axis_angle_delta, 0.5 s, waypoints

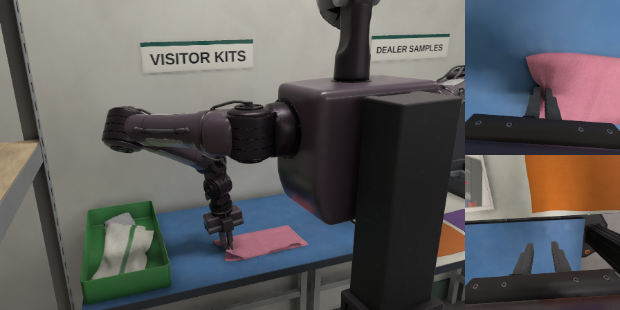R 311 -268 132, 0 0 -100, -100 4 0, 30. L 366 170 13, 0 -12 -99, -2 -99 12, 7. Base. Camera -578 525 628, 88 -36 -30, -38 -92 -3

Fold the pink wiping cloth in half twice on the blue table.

right position: 0.1 -0.2 -0.1
left position: -0.1 -0.8 0.5; rotation: -1.00 0.07 -0.07 1.4; gripper: 0.7
base: 0.0 0.0 0.0
